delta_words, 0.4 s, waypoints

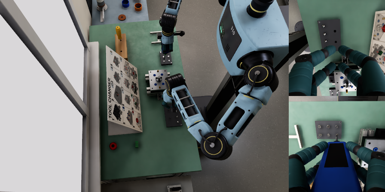R 100 1095 799, 0 100 2, 10 2 -99, 30, tips 20 -23 129, 19 23 130, -19 26 130, -19 -26 130. L 107 1073 441, 0 100 -1, -100 0 -1, 3, tips 19 10 131, 19 -10 131, -19 -9 131, -19 10 131. Base. Camera 2106, -2 91 41, 100 2 0

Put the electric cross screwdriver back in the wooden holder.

R left 1 up 2 near 1 close 15t499523491i500462478m500462481r500537481 L right 0t500500499i500501500m500500500r500500500 B500500500
